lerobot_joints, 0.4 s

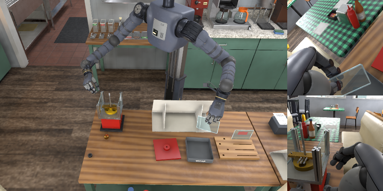R joints 29 31 -33 62 109 -56 -46, 561 -157 999, -18 65 -74, 79 54 28, 41, tips 15 19 124, 24 75 125, 6 75 125, -10 40 66, -21 39 60. L joints -45 33 55 113 60 -61 0, 271 576 1074, 5 -10 -99, -91 -41 -1, 0, tips 15 -39 123, 23 -51 125, 6 -51 124, -10 -43 56, -22 -42 51. Torso joints 928. Base. Camera 1126 972 2000, -51 -56 -65, -75 66 1
{"right_j1.pos": 28.9, "right_j2.pos": 31.3, "right_j3.pos": -33.1, "right_j4.pos": 62.3, "right_j5.pos": 109.0, "right_j6.pos": -56.3, "right_j7.pos": -45.9, "right_grip.pos": 43, "right_thumb_x.pos": 15.2, "right_thumb_y.pos": 18.9, "right_thumb_z.pos": 124.5, "right_index_x.pos": 24.0, "right_index_y.pos": 74.8, "right_index_z.pos": 125.3, "right_middle_x.pos": 6.1, "right_middle_y.pos": 74.8, "right_middle_z.pos": 125.3, "right_ring_x.pos": -9.6, "right_ring_y.pos": 40.0, "right_ring_z.pos": 65.9, "right_little_x.pos": -21.3, "right_little_y.pos": 38.7, "right_little_z.pos": 59.8, "left_j1.pos": -44.8, "left_j2.pos": 32.8, "left_j3.pos": 55.3, "left_j4.pos": 112.8, "left_j5.pos": 60.3, "left_j6.pos": -61.4, "left_j7.pos": -0.2, "left_grip.pos": 0, "left_thumb_x.pos": 15.0, "left_thumb_y.pos": -38.7, "left_thumb_z.pos": 123.1, "left_index_x.pos": 23.3, "left_index_y.pos": -50.9, "left_index_z.pos": 125.2, "left_middle_x.pos": 6.1, "left_middle_y.pos": -51.5, "left_middle_z.pos": 124.3, "left_ring_x.pos": -9.9, "left_ring_y.pos": -42.8, "left_ring_z.pos": 56.0, "left_little_x.pos": -21.8, "left_little_y.pos": -41.8, "left_little_z.pos": 50.8, "t1.pos": 928.4, "forward.pos": 0.0, "left.pos": 0.0, "turn_left.pos": 0.0}

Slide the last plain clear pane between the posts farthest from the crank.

{"right_j1.pos": 28.8, "right_j2.pos": 31.3, "right_j3.pos": -33.0, "right_j4.pos": 62.3, "right_j5.pos": 109.1, "right_j6.pos": -56.3, "right_j7.pos": -46.0, "right_grip.pos": 43, "right_thumb_x.pos": 15.2, "right_thumb_y.pos": 18.5, "right_thumb_z.pos": 124.4, "right_index_x.pos": 24.0, "right_index_y.pos": 75.3, "right_index_z.pos": 125.3, "right_middle_x.pos": 6.1, "right_middle_y.pos": 75.3, "right_middle_z.pos": 125.3, "right_ring_x.pos": -9.6, "right_ring_y.pos": 39.9, "right_ring_z.pos": 65.8, "right_little_x.pos": -21.3, "right_little_y.pos": 38.6, "right_little_z.pos": 59.8, "left_j1.pos": -38.4, "left_j2.pos": 40.7, "left_j3.pos": 46.3, "left_j4.pos": 119.1, "left_j5.pos": 55.6, "left_j6.pos": -66.2, "left_j7.pos": 9.2, "left_grip.pos": 0, "left_thumb_x.pos": 17.2, "left_thumb_y.pos": -57.7, "left_thumb_z.pos": 115.0, "left_index_x.pos": 20.8, "left_index_y.pos": -40.8, "left_index_z.pos": 120.7, "left_middle_x.pos": 5.4, "left_middle_y.pos": -43.4, "left_middle_z.pos": 120.0, "left_ring_x.pos": -10.1, "left_ring_y.pos": -42.2, "left_ring_z.pos": 56.4, "left_little_x.pos": -21.5, "left_little_y.pos": -41.8, "left_little_z.pos": 50.8, "t1.pos": 928.4, "forward.pos": 0.0, "left.pos": 0.1, "turn_left.pos": 0.0}
